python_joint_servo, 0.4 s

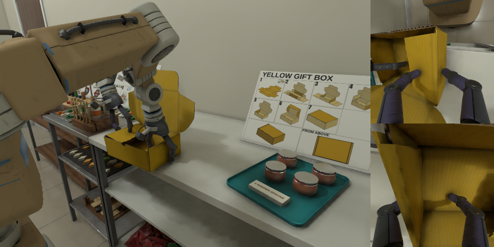R joints 108 -1 -124 78 -55 10 78, 482 -82 817, 21 4 -98, -8 100 3, 66, tips 0 -41 146, 0 41 146. L joints 101 23 -100 85 -62 17 70, 457 97 871, 3 -40 -92, -6 91 -40, 44, tips 0 28 145, 0 -32 146. Torso joints 421. Base. Camera 4 -608 1178, 71 62 -33, 65 -76 -3
right.servo_j([1.887, -0.020, -2.159, 1.362, -0.959, 0.182, 1.355])
right.gripper.move(0.066)
right.move_thumb(0.000, -0.041, 0.146)
right.move_index(0.000, 0.041, 0.146)
left.servo_j([1.758, 0.403, -1.741, 1.475, -1.077, 0.301, 1.226])
left.gripper.move(0.044)
left.move_thumb(0.000, 0.028, 0.145)
left.move_index(0.000, -0.032, 0.146)
torso.move(0.421)
base.move(0.000, 0.000, 0.000)

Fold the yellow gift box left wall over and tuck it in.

right.servo_j([1.876, -0.057, -2.174, 1.331, -0.976, 0.187, 1.360])
right.gripper.move(0.079)
right.move_thumb(0.000, -0.040, 0.145)
right.move_index(0.000, 0.055, 0.148)
left.servo_j([1.844, 0.193, -1.867, 1.337, -1.189, 0.333, 1.260])
left.gripper.move(0.037)
left.move_index(0.000, -0.026, 0.145)
torso.move(0.418)
